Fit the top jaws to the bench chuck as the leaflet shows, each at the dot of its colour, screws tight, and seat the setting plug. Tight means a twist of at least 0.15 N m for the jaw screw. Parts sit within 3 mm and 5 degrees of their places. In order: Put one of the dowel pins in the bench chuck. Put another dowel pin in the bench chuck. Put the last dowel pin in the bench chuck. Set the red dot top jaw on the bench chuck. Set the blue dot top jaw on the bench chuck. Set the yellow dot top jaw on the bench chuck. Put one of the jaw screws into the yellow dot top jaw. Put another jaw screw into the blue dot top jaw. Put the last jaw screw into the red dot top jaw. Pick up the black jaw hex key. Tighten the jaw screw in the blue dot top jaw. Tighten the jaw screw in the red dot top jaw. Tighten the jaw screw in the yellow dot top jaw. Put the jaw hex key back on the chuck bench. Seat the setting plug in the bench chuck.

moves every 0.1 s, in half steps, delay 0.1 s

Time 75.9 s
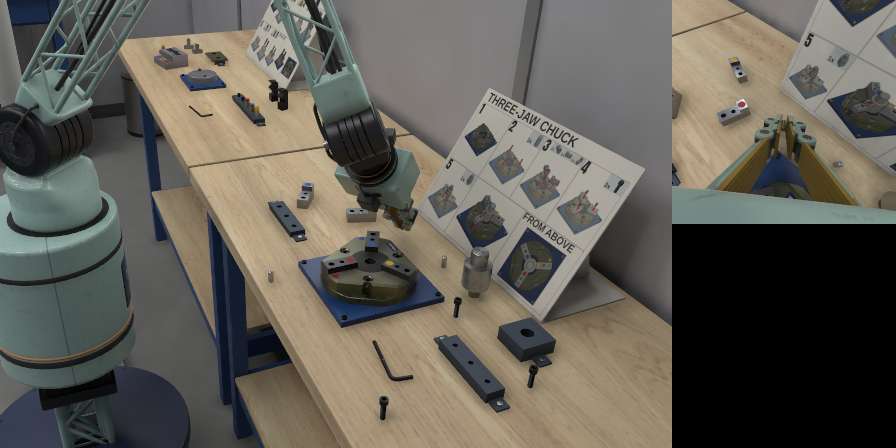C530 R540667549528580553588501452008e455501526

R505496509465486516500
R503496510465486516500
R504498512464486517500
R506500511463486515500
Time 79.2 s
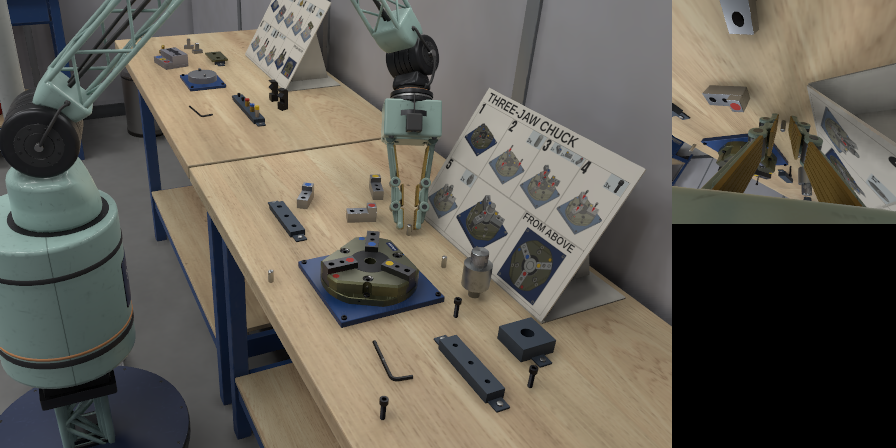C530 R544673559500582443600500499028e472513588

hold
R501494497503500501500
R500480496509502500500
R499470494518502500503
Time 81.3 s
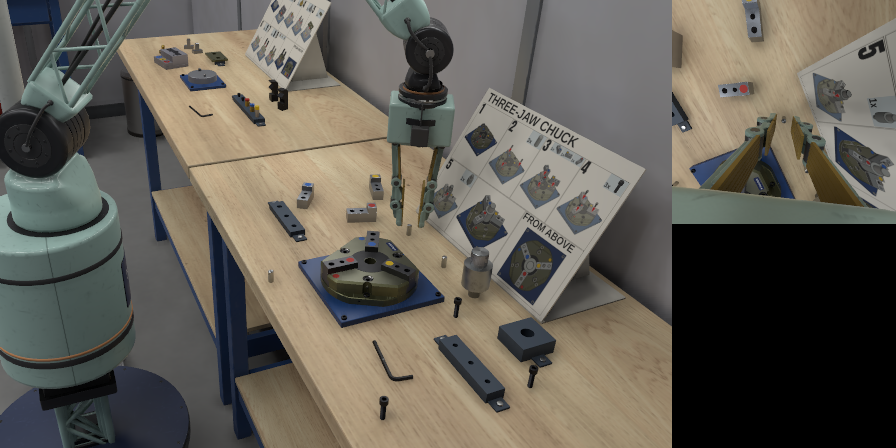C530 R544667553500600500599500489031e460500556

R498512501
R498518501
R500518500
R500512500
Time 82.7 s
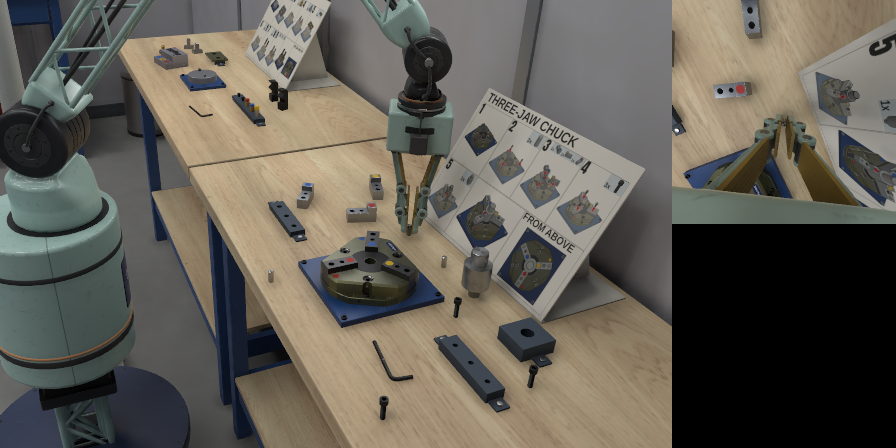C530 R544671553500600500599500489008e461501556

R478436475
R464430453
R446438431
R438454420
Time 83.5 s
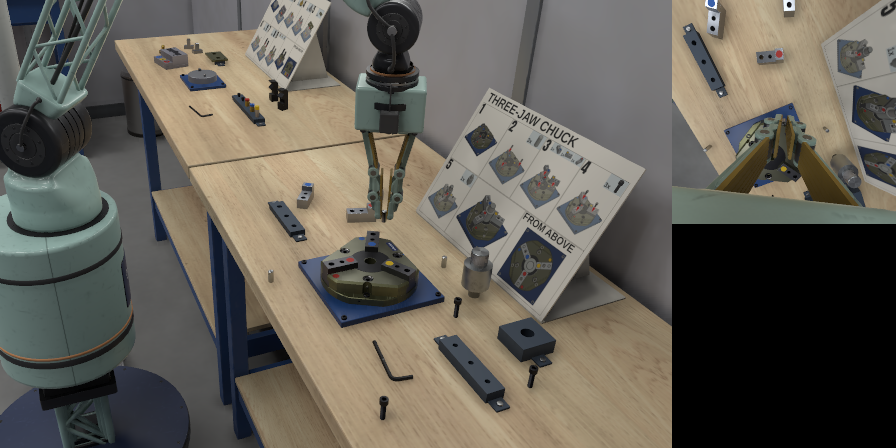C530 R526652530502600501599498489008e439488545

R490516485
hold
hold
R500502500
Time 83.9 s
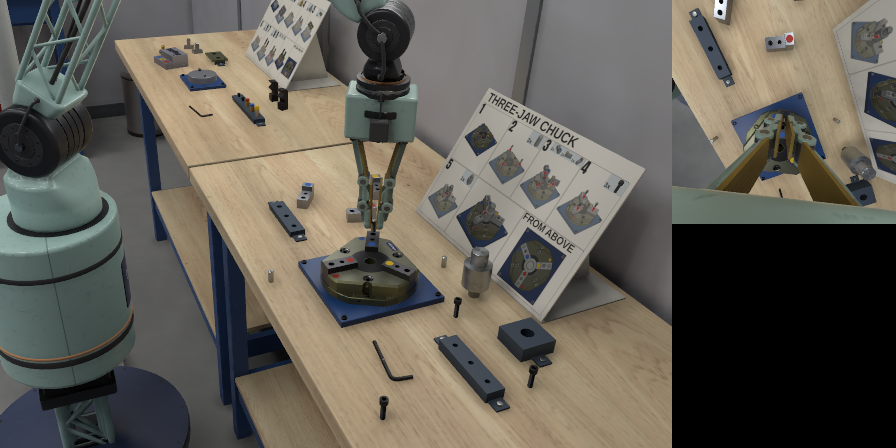C530 R524654527500600500599500489008e440488545

hold
R500502500
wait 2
R500502500
R500506500
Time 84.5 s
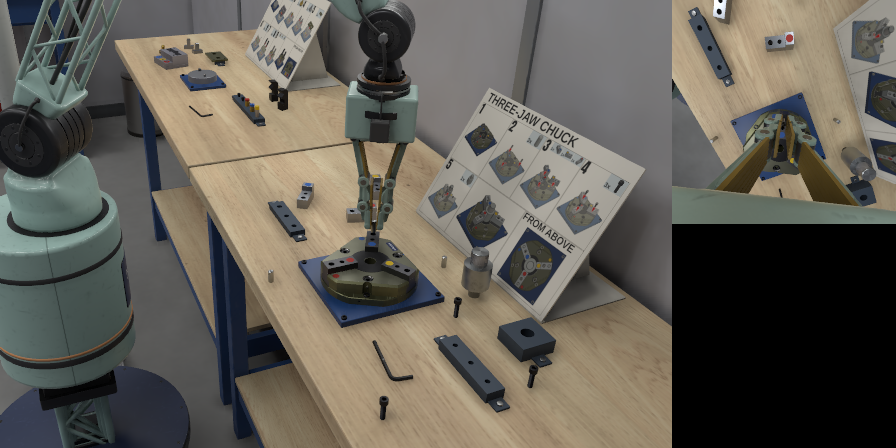C530 R524655527500600500599500489008e440488544

R498510501
R500512500
R501516502
R500520500
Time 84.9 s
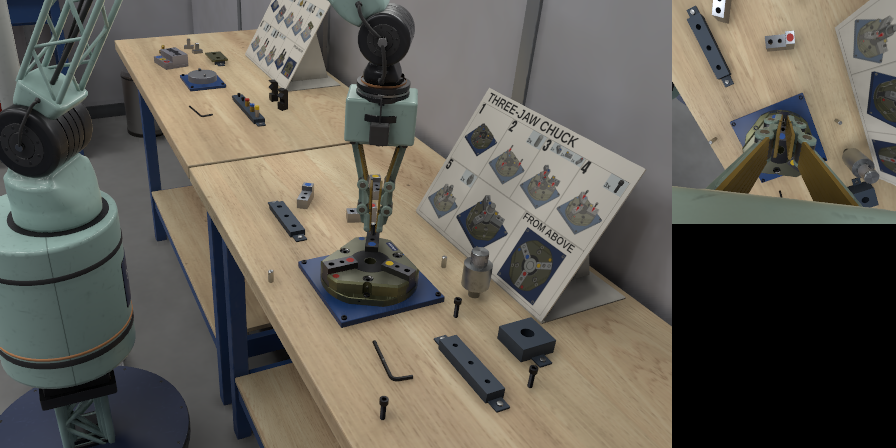C530 R523656528500600500599500489008e442489544

R500514500
hold
hold
R500502500500500500516
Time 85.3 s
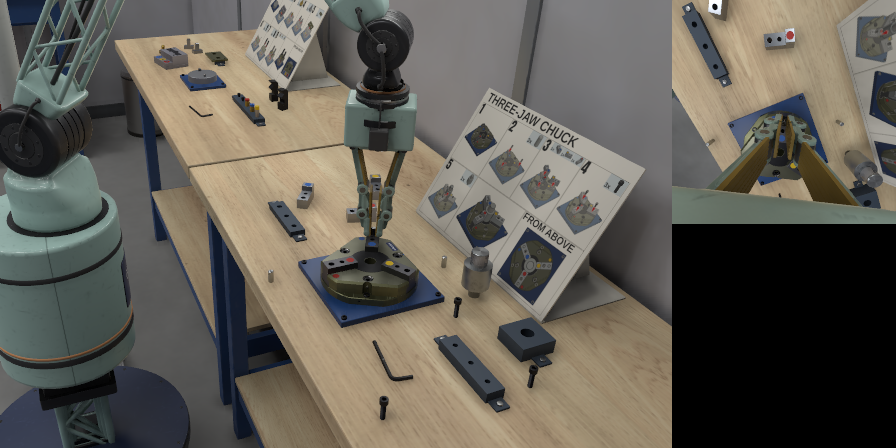C530 R523658528500600500599500489008e442490544

hold
hold
hold
hold
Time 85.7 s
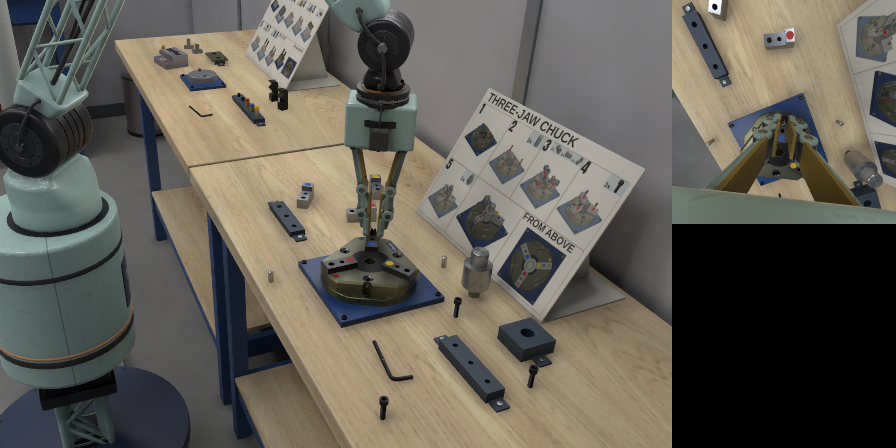C530 R524659528500600500599500489024e443490544

hold
R500498500500498500500
R500484500500490500500
R503468501500480500500
R509464500500470500500
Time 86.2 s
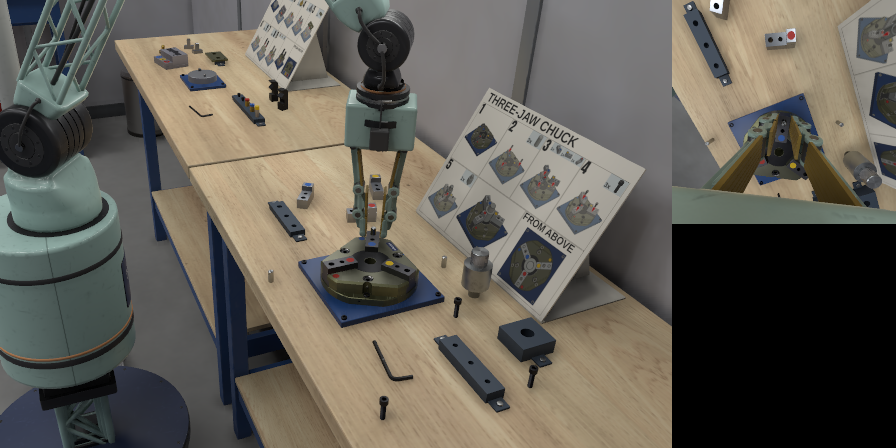C530 R523657528500600500600500494025e441489544

R515472499500462500500
R519486497501460502500
R519492497500460500505
R523498497500460500500
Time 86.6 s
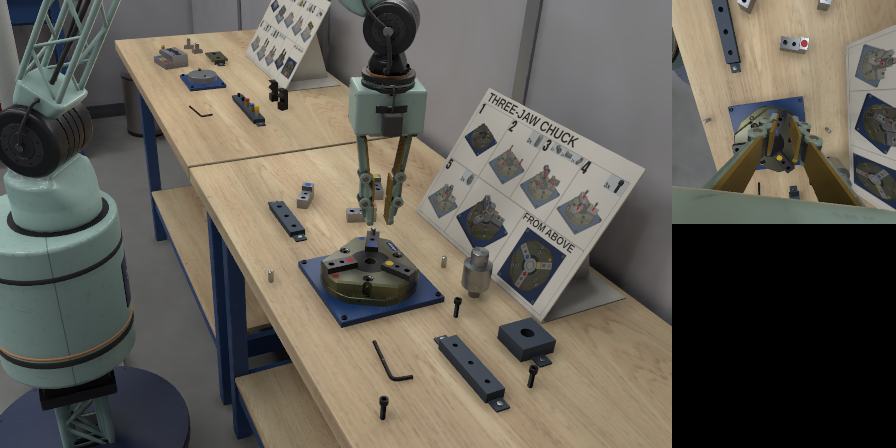C530 R526651527500600500598500521025e440489545

R521498498500458500500
R524502499500458500500
R524502499500460500500
R524506499500460500500
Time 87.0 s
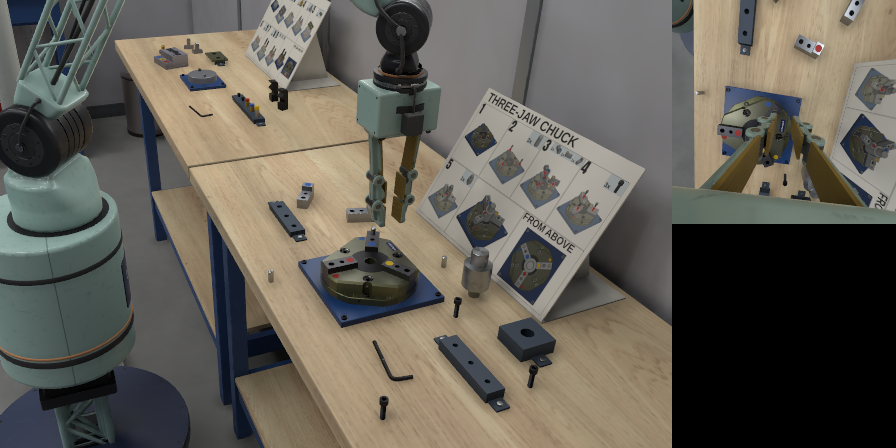C530 R531651527500600500587500549030e444491544

R525508496500460500500
R525508496501460497500
R525508496501460497500
R525510496499460498500
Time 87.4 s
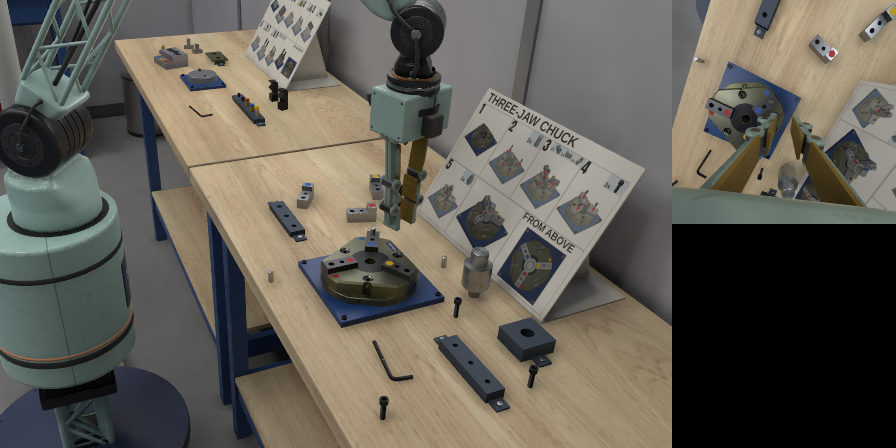C530 R536653526499600500569500572030e448493543

R526512498499460498500
R524512499500460500500
R526510498499460498500
R529512499499460498500
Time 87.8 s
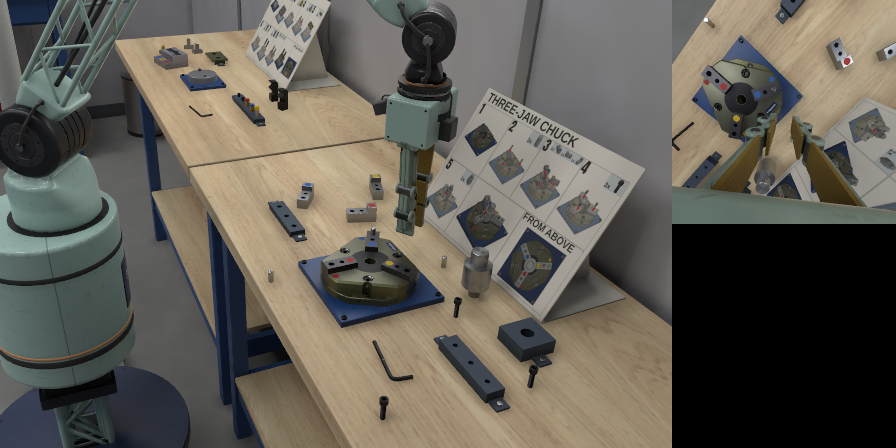C530 R542655526499600500545500589030e453496543

R526512498501460497500
R526514498502460499500
R525514496500460500500
R526514498499460498500
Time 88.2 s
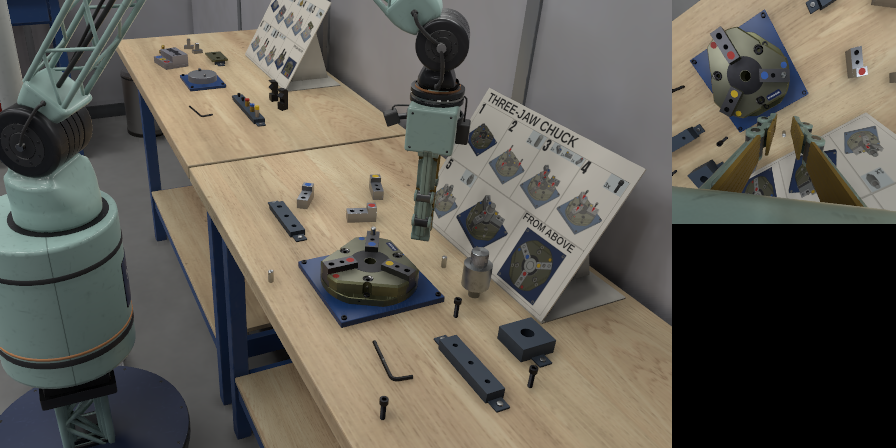C530 R547658525499600500517500599030e458500542

R526514498499460498500
R526512498499460498500
R526516498500460500500
R525518496501460497500
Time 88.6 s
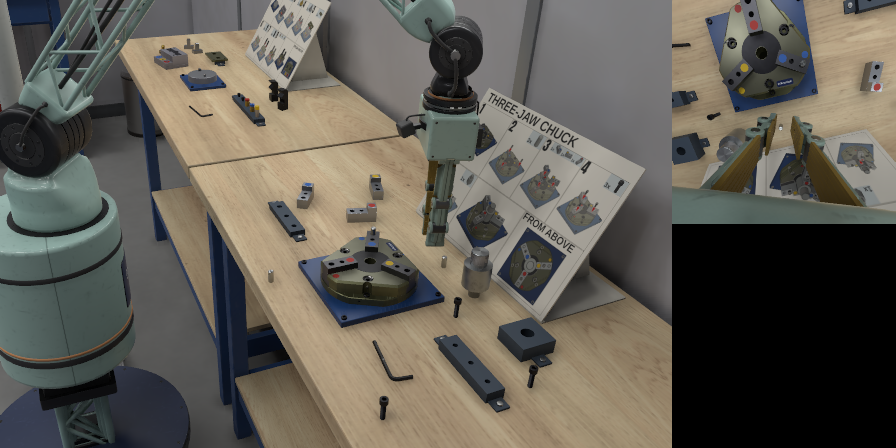C530 R553661525499600500487500599030e463503542

R525520496501462497500
R521522498499468498500
R515524499499478498500
R507518501499488498500
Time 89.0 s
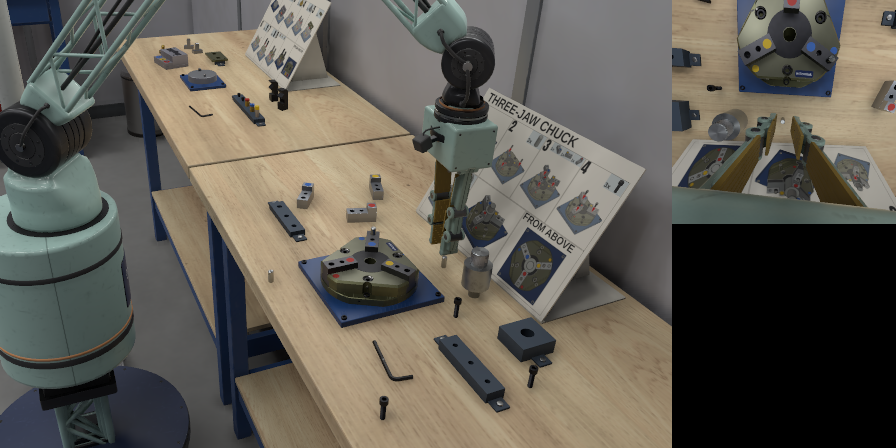C530 R557665524499600500463500593030e467507541

R502510499
hold
hold
hold
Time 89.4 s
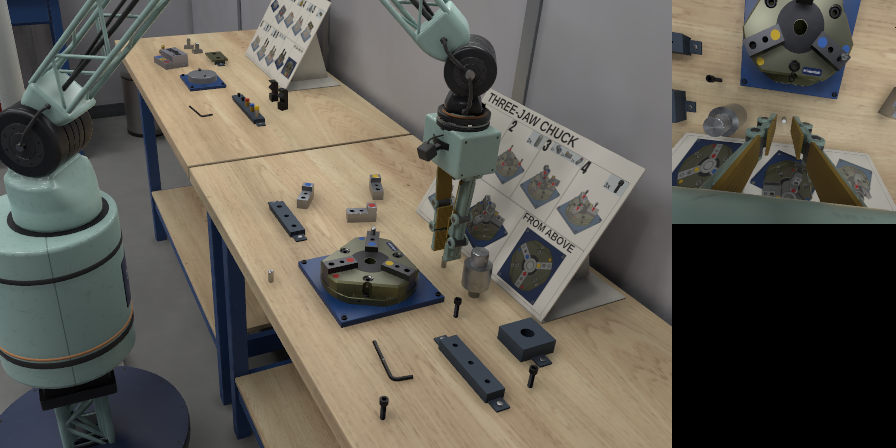C530 R558667524500600500460500591030e468508541

R500506500
R500512500
R500518500
R499516498
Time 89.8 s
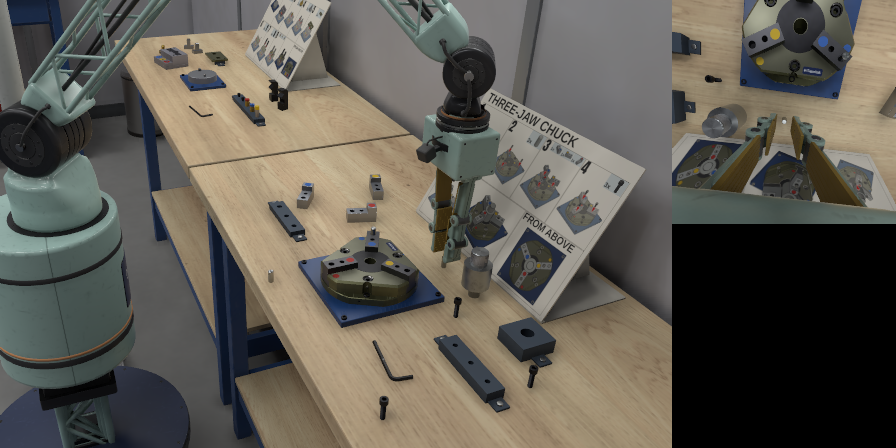C530 R558669524500600500460500592030e469509541

R500512500
R500508500500500500470
hold
R500504500
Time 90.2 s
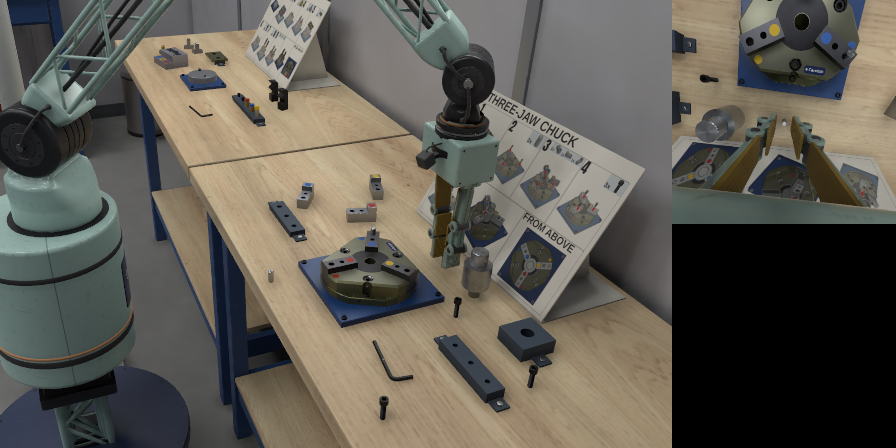C530 R558671524500600500460500592030e470509540

hold
hold
hold
hold
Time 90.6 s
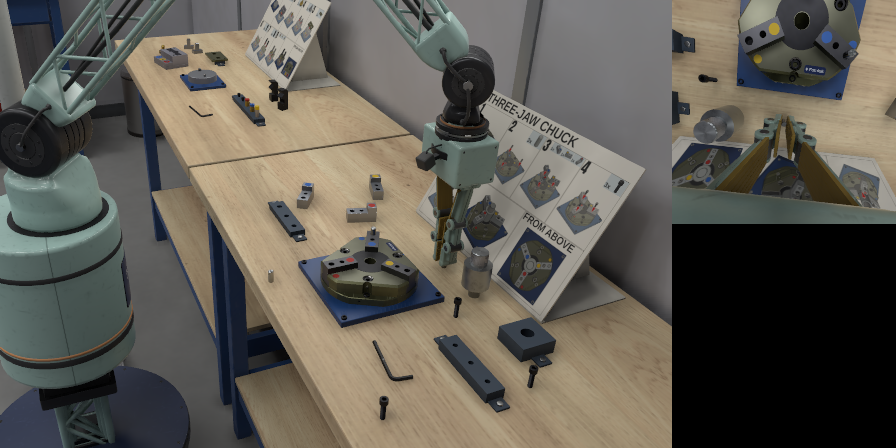C530 R558671524500600500460500592008e470510540

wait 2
R498480496
R492460489
R474442468
R456442446
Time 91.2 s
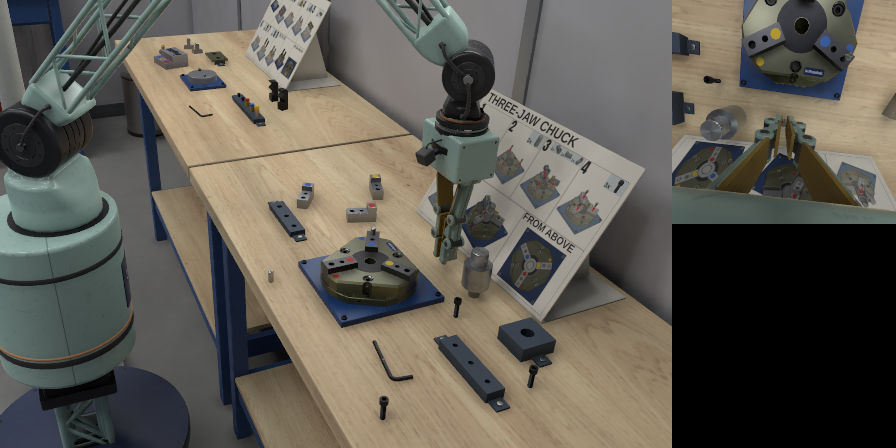C530 R557666523501600499460501591008e465506540

R442444427
R436454421
R438466420
R441474425
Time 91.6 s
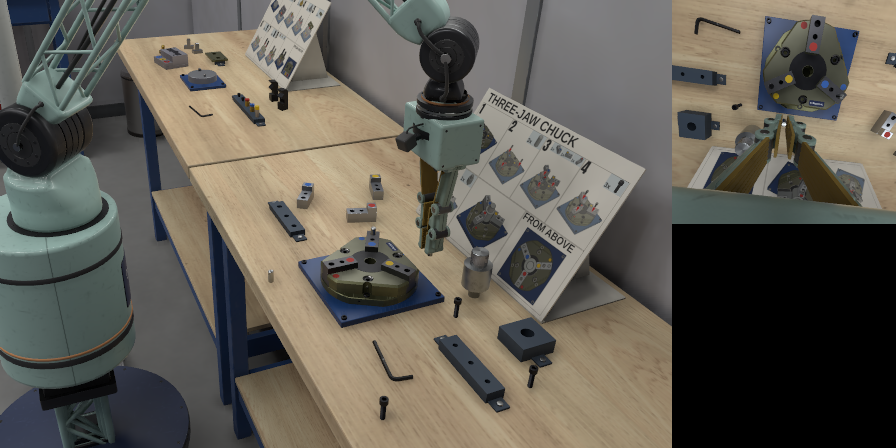C530 R545655508502600501460500591008e453498533

R458490445
R474506468
R491514487497500504500
R495510496
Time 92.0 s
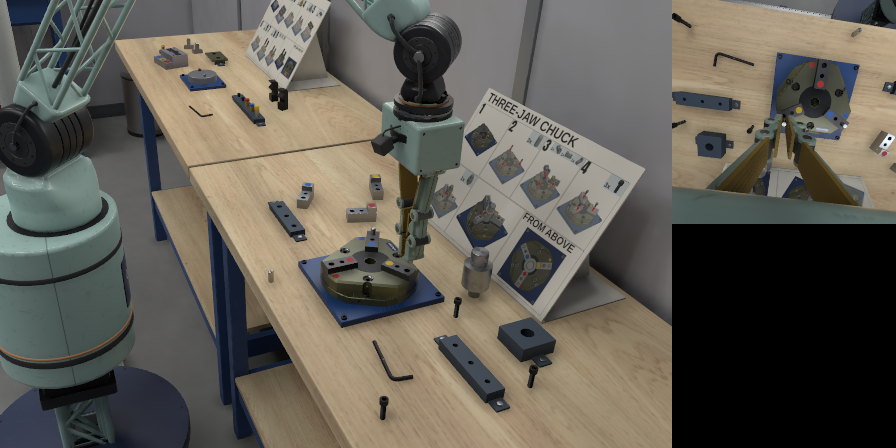C530 R537654498501600501460500592008e449496529

R500504500
hold
hold
hold
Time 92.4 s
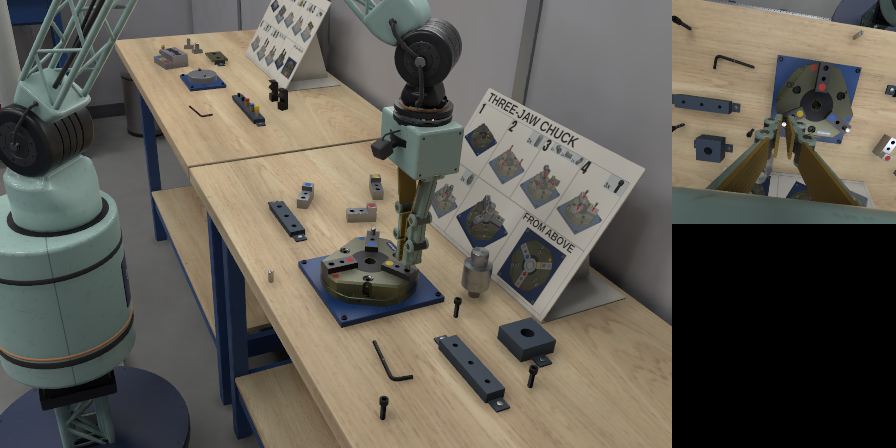C530 R537655498500600500460500591008e450497529

hold
R500504500
R500506500
R500510500
R500512500
R500516500
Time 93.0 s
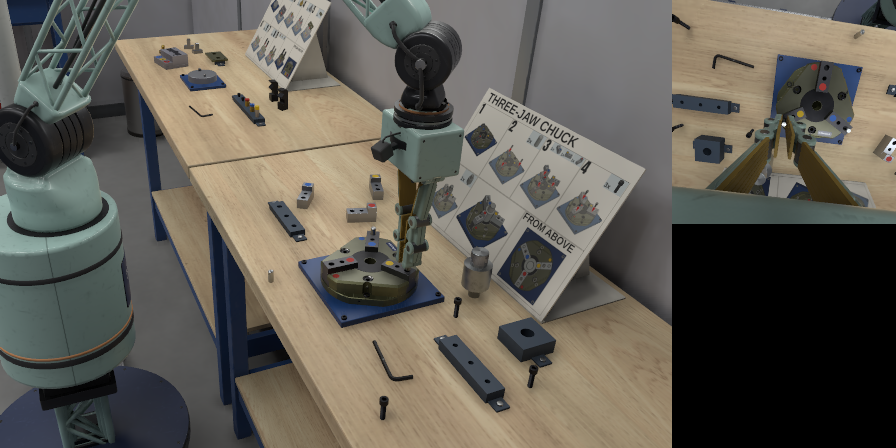C530 R537656498500600500460500591008e451497529

R500518500
R500512500
R500506500
hold
